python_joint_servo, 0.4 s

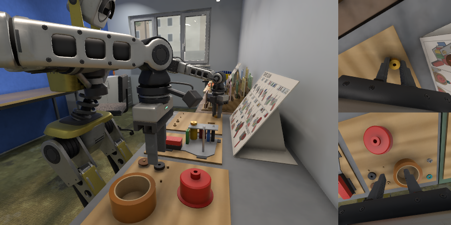R joints 95 61 -99 111 -89 85 -131, 410 -268 123, 0 0 -100, 1 -100 0, 44. L joints 73 51 -86 70 -97 78 -110, 515 371 16, 0 0 -100, 78 -62 0, 25. Torso joints 380. Base. Camera 542 -583 323, -29 91 -30, 95 30 -2
right.servo_j([1.661, 1.070, -1.727, 1.945, -1.560, 1.485, -2.281])
right.gripper.move(0.044)
left.servo_j([1.275, 0.894, -1.500, 1.217, -1.692, 1.359, -1.914])
left.gripper.move(0.025)
torso.move(0.380)
base.move(0.000, 0.000, 0.000)

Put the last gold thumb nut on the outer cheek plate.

right.servo_j([1.661, 1.071, -1.727, 1.946, -1.560, 1.485, -2.281])
left.servo_j([1.293, 0.902, -1.495, 1.233, -1.689, 1.382, -1.894])
left.gripper.move(0.000)
